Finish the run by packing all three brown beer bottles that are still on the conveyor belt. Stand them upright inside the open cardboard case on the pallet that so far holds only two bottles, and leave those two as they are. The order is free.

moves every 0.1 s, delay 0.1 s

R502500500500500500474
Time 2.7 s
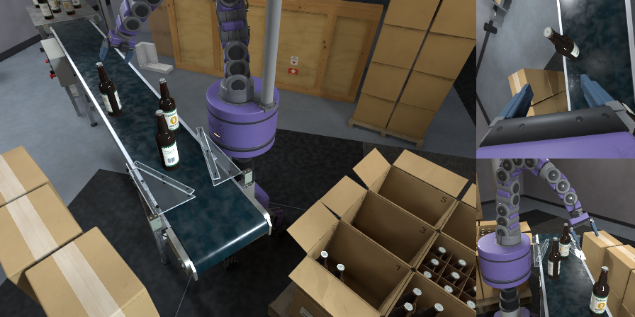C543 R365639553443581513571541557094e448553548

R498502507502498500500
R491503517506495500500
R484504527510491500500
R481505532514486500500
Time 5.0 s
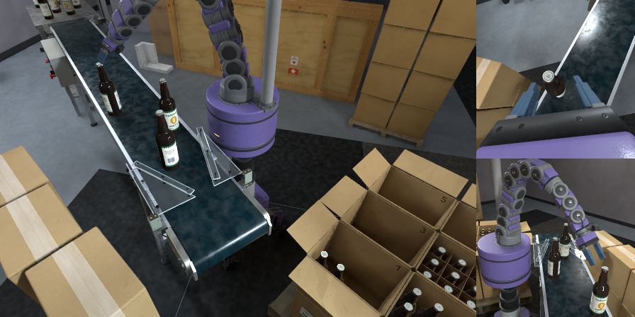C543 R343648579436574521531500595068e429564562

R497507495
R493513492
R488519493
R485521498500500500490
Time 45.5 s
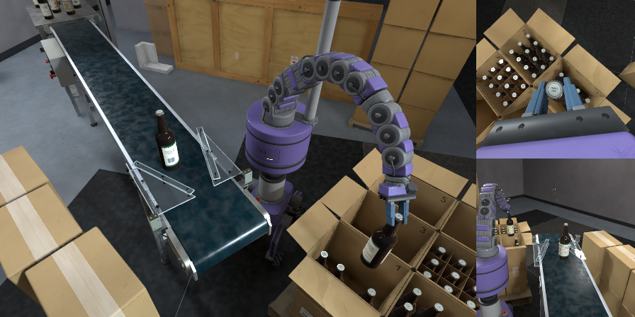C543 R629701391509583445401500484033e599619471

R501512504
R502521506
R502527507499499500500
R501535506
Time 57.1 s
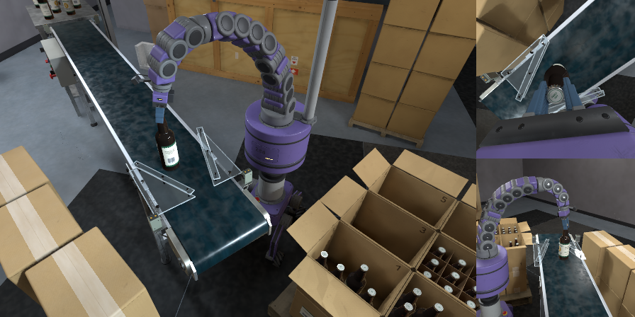C543 R425663479479598498488499599031e483592517

R501484500
R503472500
R506461497500499501500
R512458489500497500500
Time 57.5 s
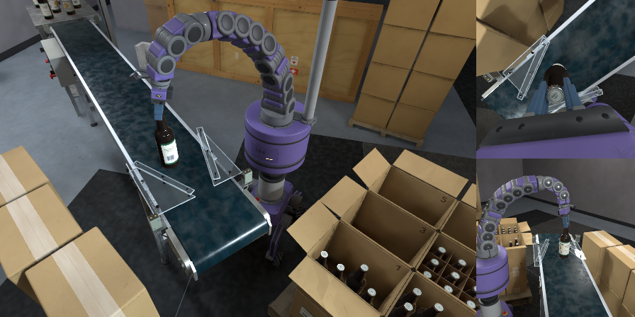C543 R425658479479598498488499599031e484590517

R519459480500495500500
R528464472500493500500
R533467468499491500500
R538473466500490500500
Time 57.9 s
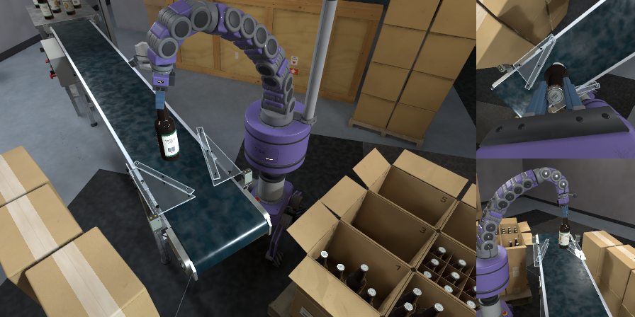C543 R434640470479598497480499598031e492584508

R540475466500490500500
R543479468500490500500
R545481470499489500500
R547482472499489500500
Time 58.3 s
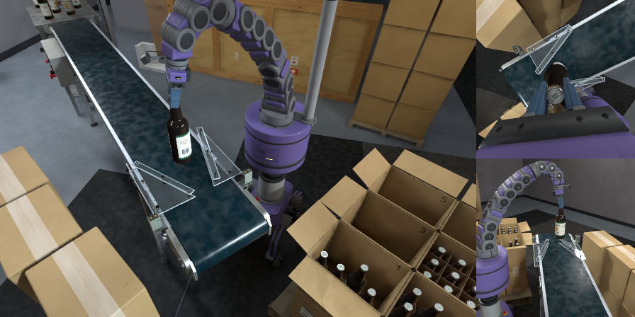C543 R450631456480598493465499594031e503581501

R548483474500489500500
R549485475500489500500
R551486477500489500500
R552486479499488500500
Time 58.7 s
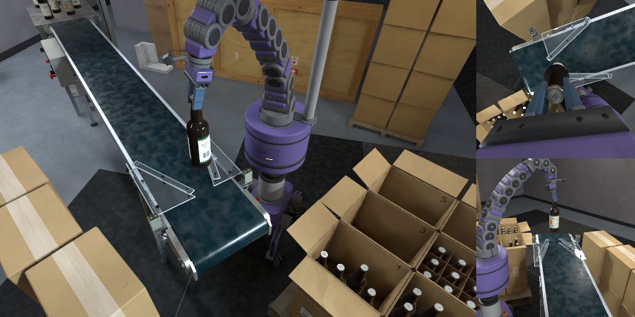C543 R471626445481598490450499587031e514578497

R552487481499488499500
R552490483499489499500
R553492484500488500500
R554493485500488500500
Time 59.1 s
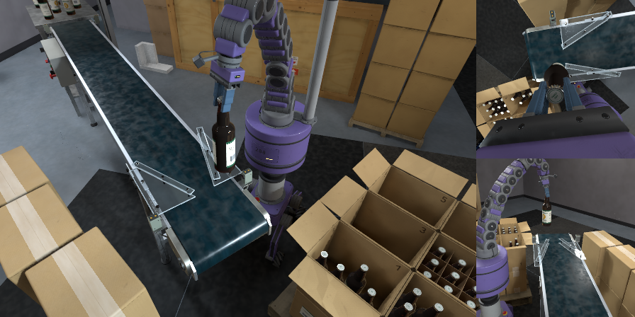C543 R493622436483598487436499577031e526576495

R553496486499488499500
R553499487499488499500
R553501489500488500500
R553505490500488500500
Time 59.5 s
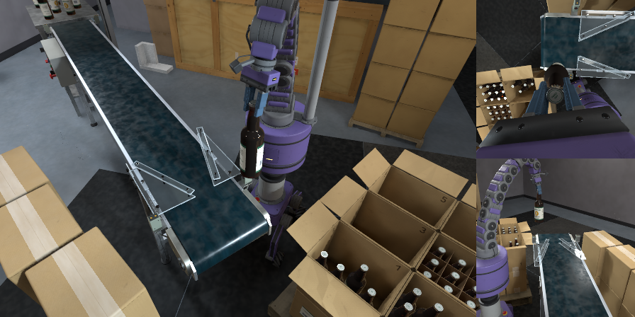C543 R516622430486598484423500564031e538575494

R553508490500488499500
R552511492500488499500
R550513493500488499500
R550516493499489499500
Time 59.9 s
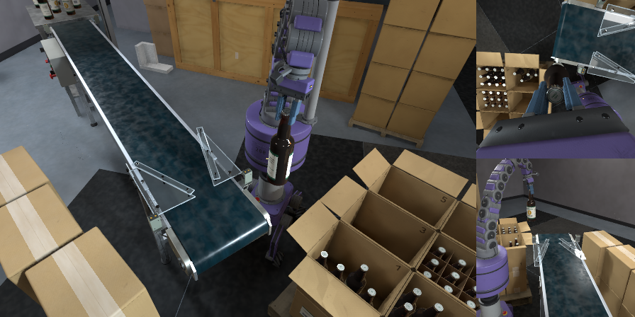C543 R537626426489598483414499551031e547576493

R550518493499489499500
R549521494500489500500
R547521494500490500500
R545525495500491499500
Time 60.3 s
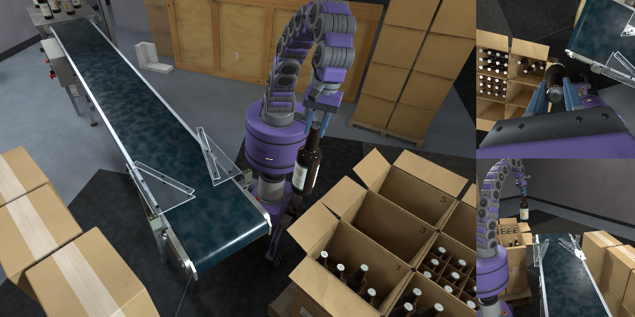C543 R561637422492598481406499535031e561580491

R544527496499491499500
R543528496499491499500
R542530496499492500500
R540533495500492500500
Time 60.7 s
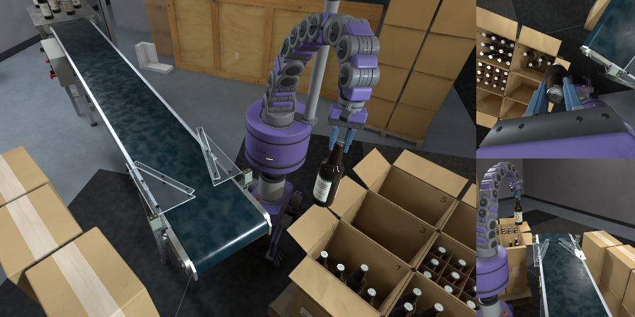C543 R578648419495598480403500524031e568584489

R538535496500493499500
R536536496499493499500
R534537497499494499500
R533539497500494500500
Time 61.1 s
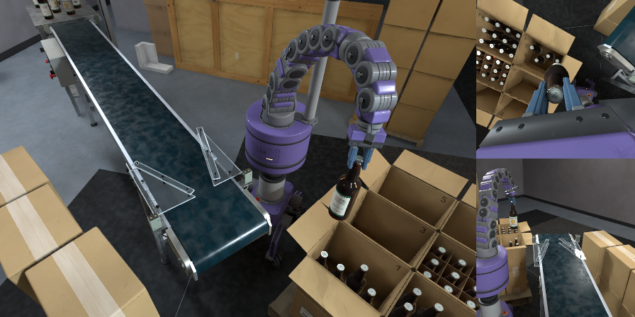C543 R595665417497598480401500513031e579592485

R530542498500495499500
R527541499499496499500
R523539500499496499500
R518533500500496500500
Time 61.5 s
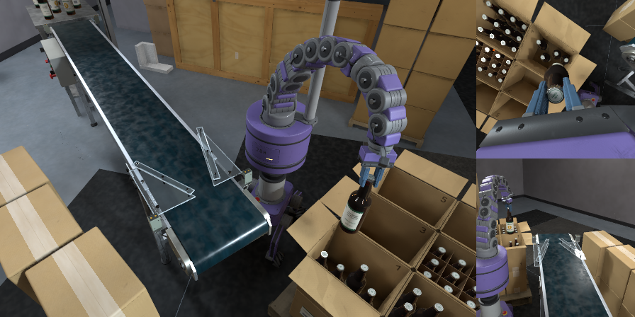C543 R609684415499598479400500505031e588602480

R512530501
R507522501
R504516502499499500500
R501508503
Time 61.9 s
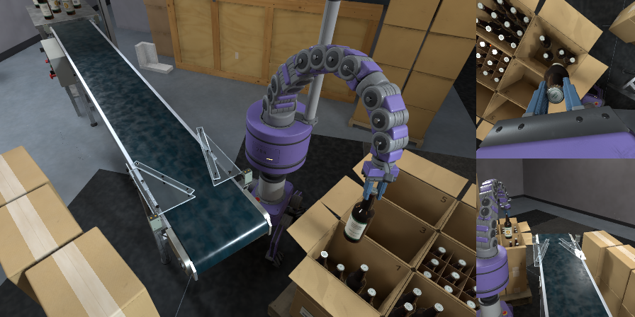C543 R615699414500598479400500502031e594611476

hold
hold
hold
hold
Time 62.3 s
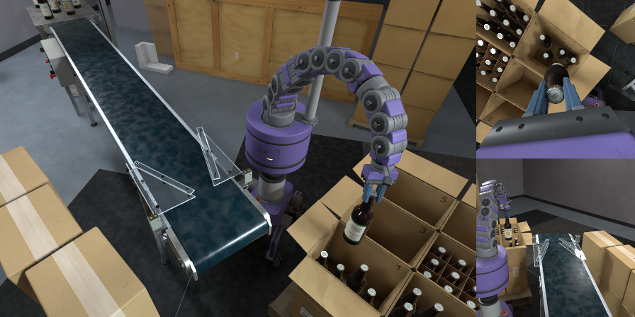C543 R616701414499598479400500501031e595611476

R498497502
R497496503
hold
hold
hold
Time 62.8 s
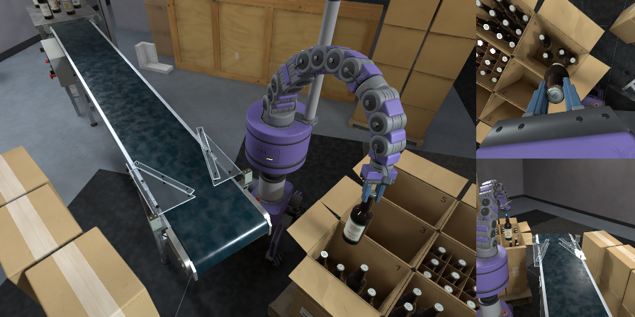C543 R615701415499598479400499501031e594611476

hold
hold
R500504502
R500513502500500499500
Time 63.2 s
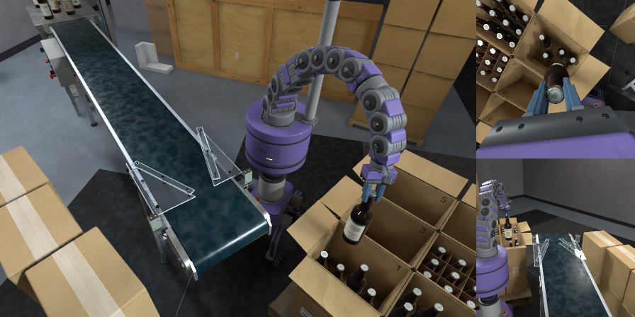C543 R615701415499598479400500501031e594611476

R500522502
R500527503
R500535503
R500541502
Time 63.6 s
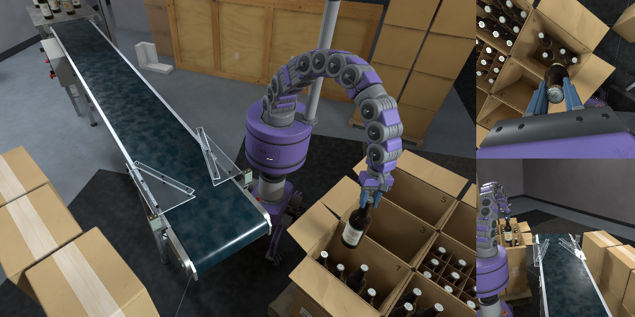C543 R615712414500598480400500501031e596619472

R499546503
R499547503
R499550504
R500549502
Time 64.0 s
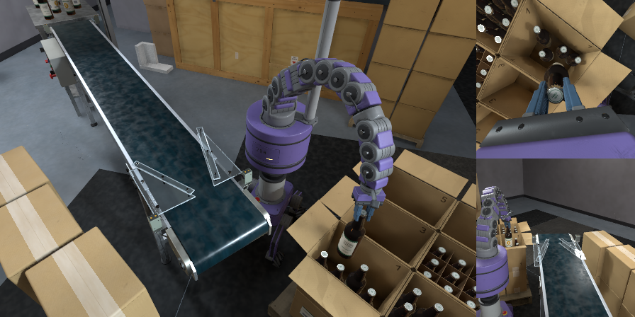C543 R615732415500598480400500501031e598630468

R500549503
R500549503
R499549503
R499549502
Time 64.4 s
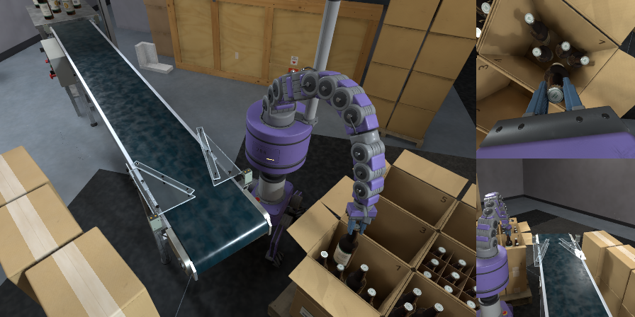C543 R616754414500598480400500501031e601646462

R500544502
R500540502
R499535503
R499531504
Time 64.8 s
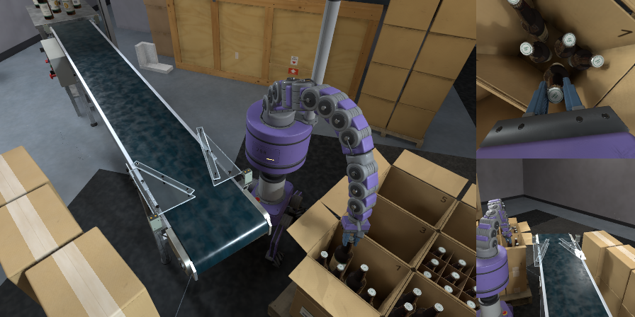C543 R616776414500598480400500501031e601665457

R499522502
R500517502
R500510501
R499507502
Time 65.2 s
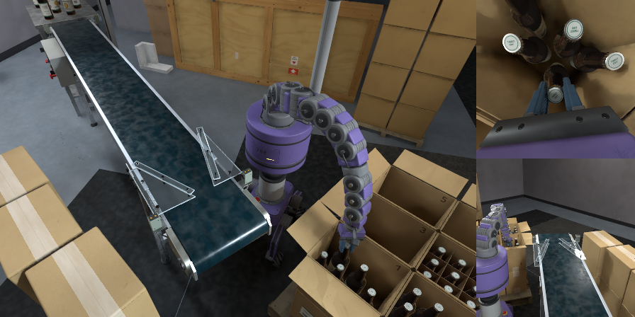C543 R616788415500598480400500501031e600676455

R499505502
R499504502
R500501502
R499499502
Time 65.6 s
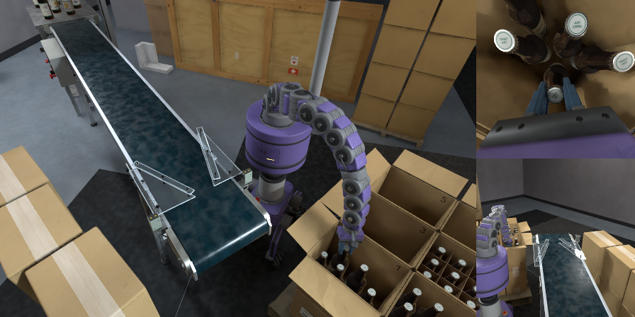C543 R616792414500598479400500501031e600679454

hold
hold
R500497501
hold
hold
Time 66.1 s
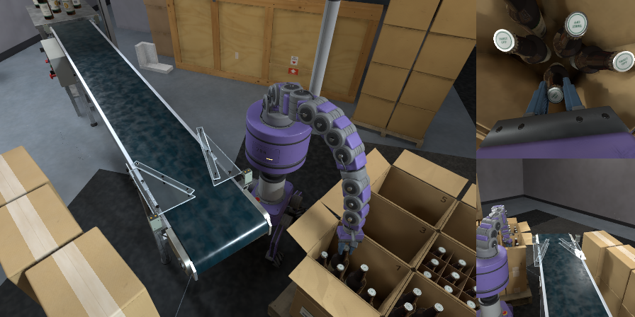C543 R616792415500598479400500501031e600679454

hold
R500500501500500500517
hold
R499500502
hold
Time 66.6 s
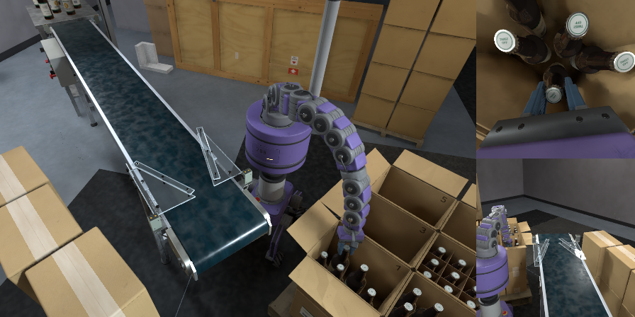C543 R616792415500598480400500501042e600680454

hold
R500495501
R500486501
R500475501
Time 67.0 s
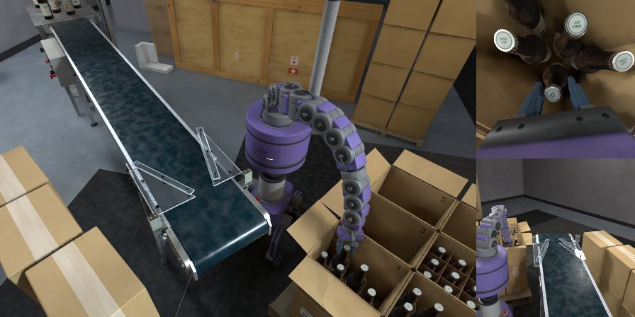C543 R616791415500598480400500501048e600679454

R499467501
R499457501
R500450501500500500540
R500447505500500500540
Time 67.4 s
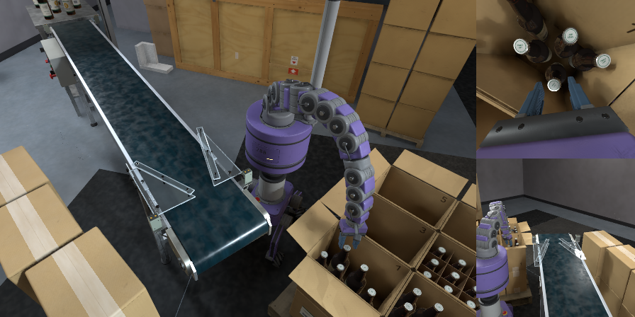C543 R615777415500598479400500501048e601666458

R500448510500500500540
R501448514500500500533
R500452521
R500457524
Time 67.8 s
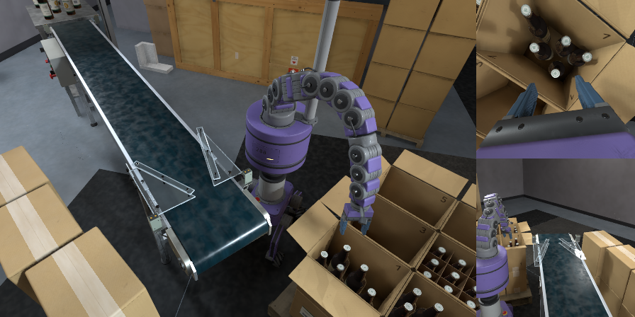C543 R615752420501598479400501501084e602641468

R501463525
R501472524
R501478521
R499487514
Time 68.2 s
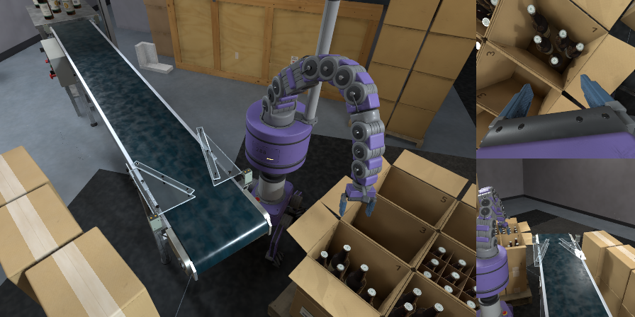C543 R616737430501598478400501501094e603628478

R500494506
hold
R500501501
hold
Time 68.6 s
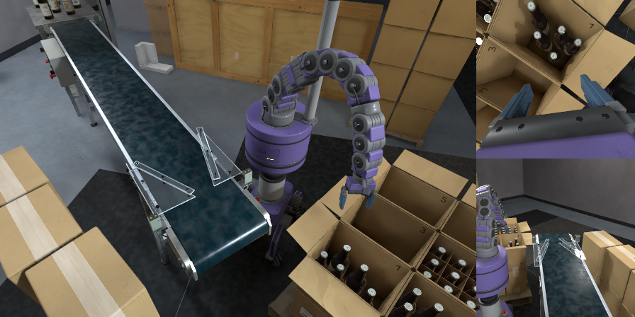C543 R616735432501598479400501501094e603627480

hold
hold
hold
hold
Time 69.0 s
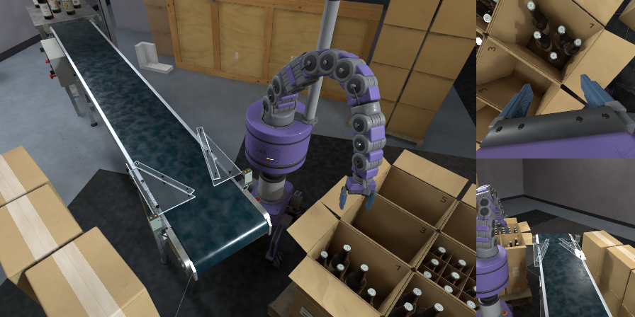C543 R616735432501598479400501501094e603627480

hold
hold
hold
hold
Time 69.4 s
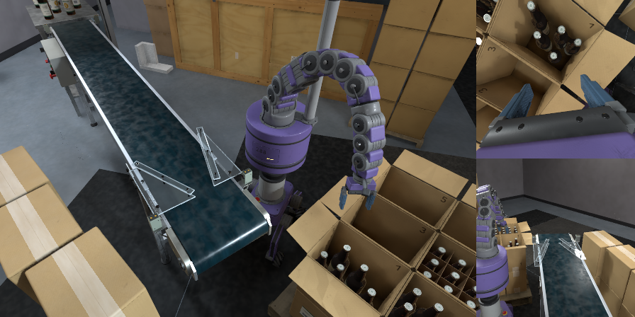C543 R616735432501598479400501501094e603627480

done
